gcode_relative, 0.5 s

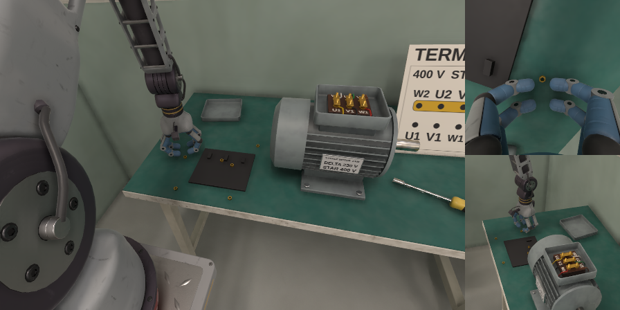R 750 126 13, 0 0 -100, -43 90 0, 21, tips 18 -18 131, 18 19 130, -18 19 130, -18 -18 130. Base. Camera 225 -214 535, 70 23 -68, 25 -96 -7

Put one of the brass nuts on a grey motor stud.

G91 G1 X1.0 Y0.4 Z-8.7 A0.0 B0.0 C0.0 S21.4
